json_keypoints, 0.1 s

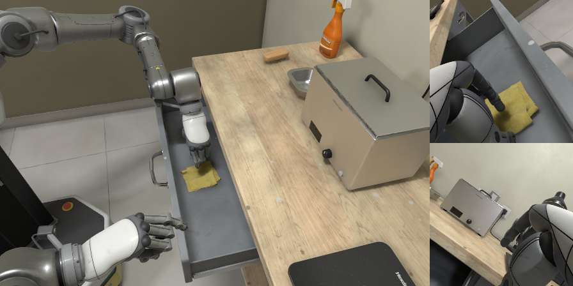R 690 67 957, 38 55 -74, 43 61 67, 43, tips 12 10 134, 16 91 136, 7 48 80, -11 43 71. L 529 384 776, -1 1 -100, -78 63 1, 19, tips 15 -26 134, 16 -76 135, 7 -47 81, -11 -44 71. Camera 906 -113 1494, -36 59 -72, 85 52 0
{"right": {"points": [644.2, 0.7, 1046.5, 676.3, 47.8, 936.3, 703.3, 85.9, 978.3], "thumb": [12.0, 10.5, 134.0], "index": [16.5, 91.3, 135.7], "middle": [6.8, 47.6, 79.9], "ring": [-11.1, 43.2, 70.9]}, "left": {"points": [530.5, 382.7, 895.5, 514.3, 396.1, 775.8, 544.4, 371.7, 775.2], "thumb": [14.6, -26.2, 134.0], "index": [16.4, -75.5, 135.2], "middle": [7.1, -46.8, 80.5], "ring": [-10.7, -43.6, 71.5]}}

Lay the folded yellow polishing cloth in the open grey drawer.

{"right": {"points": [644.2, 0.6, 1046.5, 676.3, 47.7, 936.3, 703.3, 85.7, 978.3], "thumb": [12.6, 10.3, 134.0], "middle": [6.8, 47.0, 80.1], "ring": [-11.2, 43.5, 70.7]}, "left": {"points": [530.6, 382.8, 875.5, 514.3, 396.2, 755.7, 544.4, 371.8, 755.2], "thumb": [14.6, -26.1, 133.7], "index": [16.2, -75.5, 134.9], "middle": [7.0, -46.8, 80.6], "ring": [-10.7, -43.6, 71.8]}}
